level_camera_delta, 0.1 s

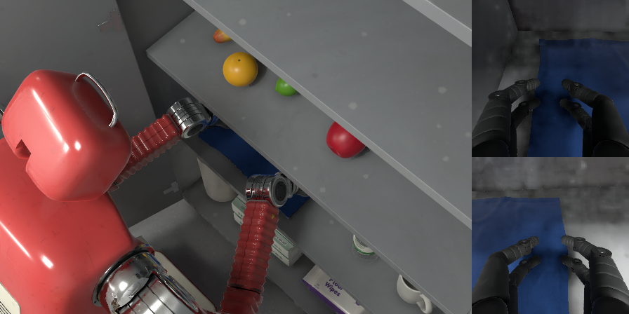R 80 1632 821, 56 64 53, 69 0 -73, 34, tips 18 -25 146, 18 25 147, -18 25 147, -18 -25 147. L -100 1632 1011, 56 64 52, 67 0 -74, 34, tips 18 25 147, 18 -25 146, -18 -25 147, -18 25 147. Camera 2071, -7 88 47, 100 8 0

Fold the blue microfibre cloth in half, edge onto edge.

R498503501500500500491t500505500i500495500m500495500r500505500 L500504499500500500492t500495500i500504500m500505500r500496500
